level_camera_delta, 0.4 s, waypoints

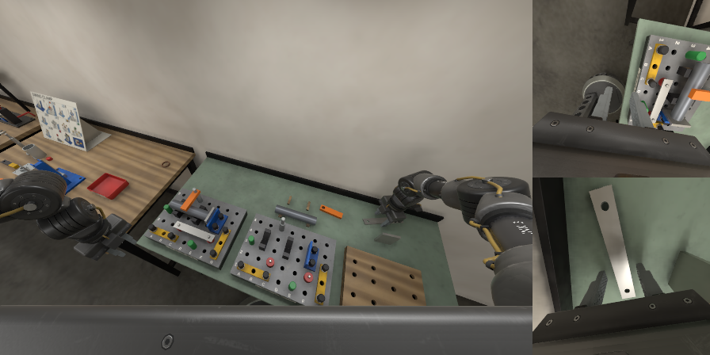R 546 782 379, 0 100 0, 5 0 -100, 52. L -449 583 184, 0 100 0, 42 0 91, 32. Base. Head 0 51. Camera 810, 0 78 63, 100 0 0

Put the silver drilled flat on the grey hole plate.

R500515500500500500464 L500500500 B500500500
